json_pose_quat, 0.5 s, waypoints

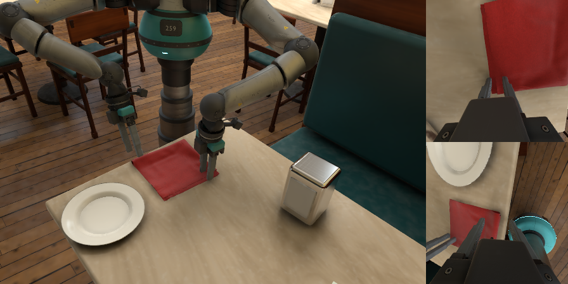R 313 -85 797, 25 24 -94, -66 -67 -35, 56. L 361 136 774, -5 -5 -100, -78 -63 7, 24. Camera 1052 160 1429, -79 -1 -62, -5 100 5
{"right": {"position": [0.313, -0.085, 0.797], "rotation": [0.161, -0.911, 0.373, -0.070], "gripper": 0.056}, "left": {"position": [0.361, 0.136, 0.774], "rotation": [0.031, 0.902, -0.430, -0.011], "gripper": 0.024}}

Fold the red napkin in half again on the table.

{"right": {"position": [0.312, -0.085, 0.797], "rotation": [0.160, -0.911, 0.373, -0.069]}, "left": {"position": [0.361, 0.136, 0.769]}}
